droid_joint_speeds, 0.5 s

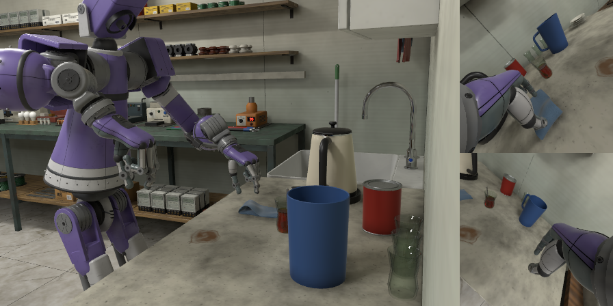R joints 86 95 -80 121 78 -49 19, 390 -371 205, 0 0 -100, 98 20 0, 11, tips 15 28 124, 15 65 125, 7 43 74, -10 40 66. L joints 30 36 -44 122 11 -68 39, 428 80 68, 19 -6 -98, -93 31 -20, 35, tips 15 -12 124, 15 -81 126, 7 -44 74, -10 -40 66. Torso joints 527. Camera 888 -1010 415, -42 89 -20, 91 42 -4

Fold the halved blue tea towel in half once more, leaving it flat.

[0.00, 0.00, 0.00, 0.00, 0.00, 0.00, 0.00, 0.88, 0.000, 0.000, 0.000, 0.000, 0.000, 0.000, 0.000, 0.000, 0.000, 0.000, 0.000, 0.000, -0.12, -0.33, -0.01, 0.02, -0.63, -0.46, 0.39, 0.63, 0.000, 0.000, 0.000, 0.000, 0.000, 0.000, 0.000, 0.000, 0.000, 0.000, 0.000, 0.000, 0.000]
